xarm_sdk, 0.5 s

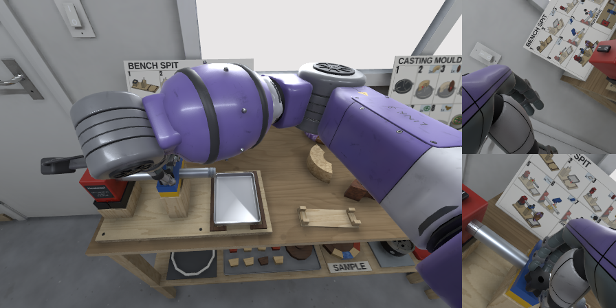R 447 9 174, 1 1 -100, 97 -25 1, 18, tips -2 32 121, 25 63 124, 6 67 125, -10 43 56. L 517 330 253, 41 9 -91, -71 66 -26, 53, tips 15 -13 124, 21 -81 126, 4 -81 125, -12 -81 122. Base. Head -22 45. Camera 163 -29 493, 65 -26 -71, -37 -93 0
right.set_servo_cartesian([447.2, 9.5, 174.1, 179.6, -0.7, 75.5])
right.set_gripper_position(156)
right.move_thumb(-1.6, 32.1, 121.2)
right.move_index(25.4, 62.9, 124.3)
right.move_middle(5.9, 66.5, 124.6)
right.move_ring(-10.0, 42.8, 55.6)
left.set_servo_cartesian([517.3, 329.7, 252.9, -164.2, 19.3, -127.7])
left.set_gripper_position(470)
left.move_thumb(15.0, -12.7, 124.3)
left.move_index(21.4, -80.7, 125.6)
left.move_middle(4.0, -80.9, 125.0)
left.move_ring(-12.2, -81.1, 122.1)
base.move(0.0, 0.0, 0.0)
head.move(-21.6, 45.4)

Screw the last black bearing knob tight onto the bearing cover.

right.set_servo_cartesian([446.0, 7.5, 176.2, 179.8, -0.2, 74.1])
right.set_gripper_position(240)
right.move_thumb(0.7, 25.2, 121.5)
right.move_index(25.6, 69.1, 124.5)
right.move_middle(6.1, 72.4, 124.9)
right.move_ring(-10.0, 42.6, 55.9)
left.set_servo_cartesian([516.6, 329.3, 253.3, -164.2, 19.4, -127.7])
left.set_gripper_position(473)
left.move_thumb(14.6, -13.2, 124.3)
left.move_index(21.4, -80.2, 125.5)
left.move_middle(4.0, -81.2, 125.0)
left.move_ring(-12.2, -80.9, 122.1)
base.move(-0.1, 0.0, 0.0)
